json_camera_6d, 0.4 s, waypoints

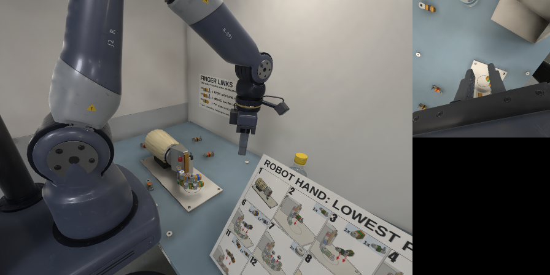R 107 30 550, -3 89 46, -19 45 -87, 27. Base. Camera 500, 3 -89 -46
{"arm": {"position": [0.107, 0.030, 0.550], "rotation": [0.981, 0.114, -0.157, -0.192, 0.450, -0.872], "gripper": 0.027}, "base": [0.000, 0.000, 0.000]}

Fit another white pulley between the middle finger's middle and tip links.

{"arm": {"position": [0.241, 0.026, 0.479], "rotation": [0.787, 0.298, -0.540, -0.617, 0.351, -0.705], "gripper": 0.027}, "base": [0.000, 0.000, 0.000]}
